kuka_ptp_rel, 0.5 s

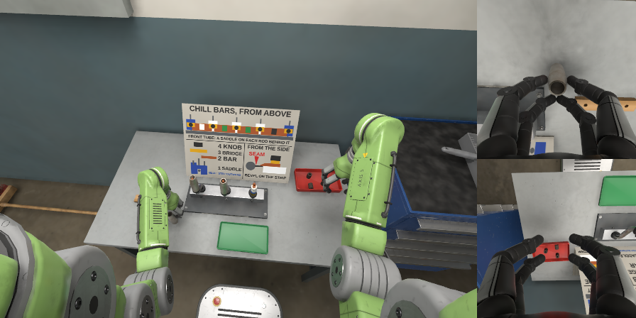R joints 12 -23 82 54 119 149 16, 464 -281 1041, 0 0 -100, -1 100 0, 39, tips 18 -27 146, 18 28 146, -18 28 147, -18 -27 146. L joints 17 -4 10 87 142 114 36, 416 300 816, 0 0 -100, 0 100 0, 29, tips 19 23 146, 18 -22 146, -18 -8 147, -18 8 147. Torso joints 830. Base. Head 5 55. Camera 105 6 1666, 57 5 -82, 9 -100 0

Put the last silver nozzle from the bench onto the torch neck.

R: GRIP(39.2)
L: GRIP(37.4)
L: SET_thumb({thumb_x 0.0, thumb_y 2.7, thumb_z 0.9})
L: SET_index({index_x 0.0, index_y -3.4, index_z 0.9})
L: SET_middle({middle_x 0.0, middle_y -16.6, middle_z 0.6})
L: SET_ring({ring_x 0.0, ring_y 15.6, ring_z 0.4})
